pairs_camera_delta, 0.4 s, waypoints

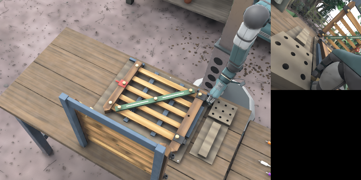R 407 70 1573, -19 64 74, -67 47 -57, 7, tips 15 31 124, 16 62 126, 6 44 75. Base. Camera 1397, 0 -53 -85

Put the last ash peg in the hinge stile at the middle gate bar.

position x=+0 y=+0 z=+0 rotation rx=+0.0 ry=+0.0 rz=-0.1 grip=-7 thumb thumb_x=+0 thumb_y=+7 thumb_z=+0 index index_x=+1 index_y=-10 index_z=+0 middle middle_x=+0 middle_y=+0 middle_z=+0 | base forward=+0 left=+0 turn_left=+0.0
